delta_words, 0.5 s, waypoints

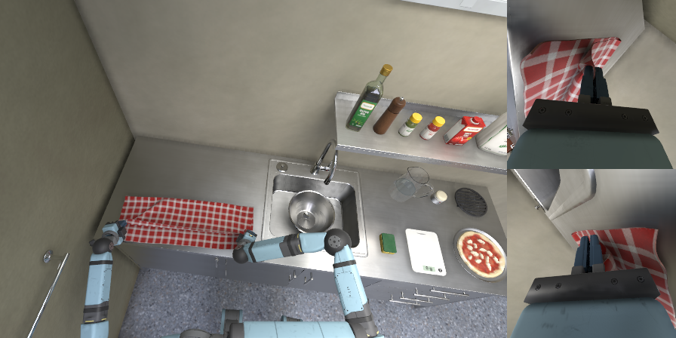R 107 1311 442, 27 63 73, -37 77 -52, 2. L -499 1299 469, 5 60 80, -26 -76 59, 2. Camera 2255, 8 85 53, 100 -9 0

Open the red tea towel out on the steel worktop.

R down 8 near 13 tipnear 1 ccw 1 tipright 1 close 2 L left 3 down 16 near 33 tipnear 1 close 2
